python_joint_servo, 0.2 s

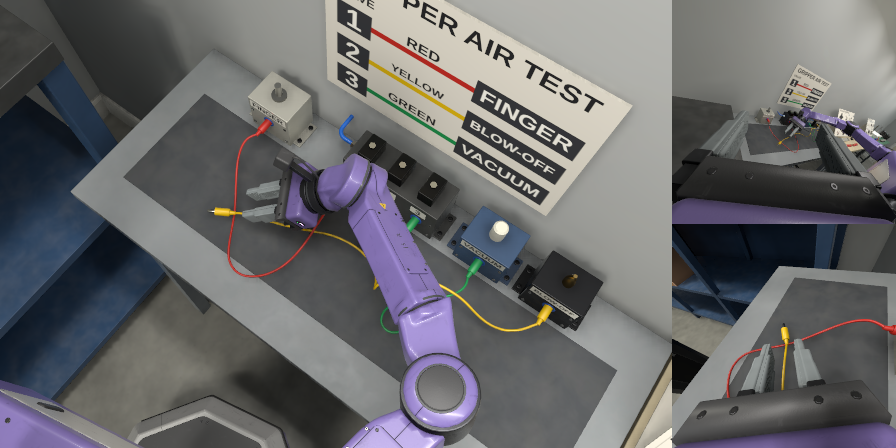R joints 88 30 79 76 128 71 -103, 533 13 59, -25 78 -57, 95 30 0, 30. L joints 170 6 -77 114 146 -160 138, 322 458 366, 72 -69 -7, -64 -71 30, 94. Torso joints 723. Camera 206 -293 1010, 34 16 -93, 42 -91 0
right.servo_j([1.542, 0.521, 1.385, 1.322, 2.237, 1.238, -1.795])
right.gripper.move(0.030)
left.servo_j([2.967, 0.109, -1.342, 1.996, 2.543, -2.790, 2.411])
left.gripper.move(0.094)
torso.move(0.723)

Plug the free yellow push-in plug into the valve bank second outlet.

right.servo_j([1.538, 0.515, 1.385, 1.322, 2.237, 1.226, -1.788])
